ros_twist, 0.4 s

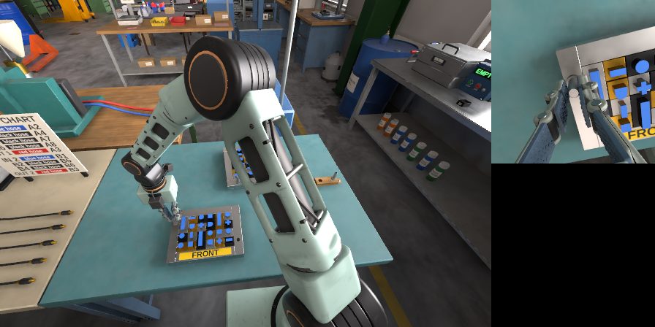R 365 358 77, 0 -1 -100, 6 -100 1, 15. Base. Camera 0 129 702, 69 -6 -72, -8 -100 0

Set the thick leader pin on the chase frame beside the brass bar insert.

twist: {linear: {x: 0.000, y: 0.000, z: -0.006}, angular: {x: 0.00, y: 0.00, z: 0.00}}
gripper: {position: 0.029}
cmd_vel: {linear: {x: 0.000, y: 0.000}, angular: {z: 0.000}}
